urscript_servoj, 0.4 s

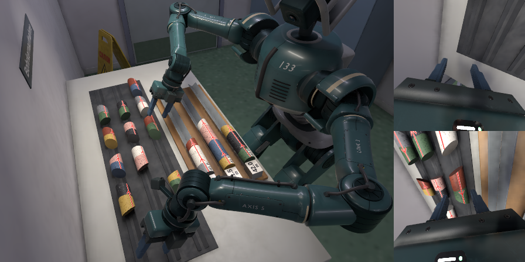R joints 100 51 -105 124 -117 73 169, 465 -177 78, 48 1 -88, -88 0 -48, 52. L joints 94 53 -93 85 77 -66 -55, 620 322 115, 49 -1 -87, -87 -1 -49, 56. Torso joints 307. Base. Camera 623 591 732, -27 -66 -70, -92 39 -1
servoj([1.7467, 0.8844, -1.8301, 2.1698, -2.0398, 1.2711, 2.9480]) # right
rq_move(135) # right
servoj([1.6491, 0.9210, -1.6271, 1.4754, 1.3377, -1.1477, -0.9552]) # left
rq_move(125) # left
set_torso([0.307])
set_base([0.000, 0.000, 0.0000])

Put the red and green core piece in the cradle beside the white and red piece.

servoj([1.6890, 0.8142, -1.8842, 2.0550, -2.0867, 1.2122, 2.9516]) # right
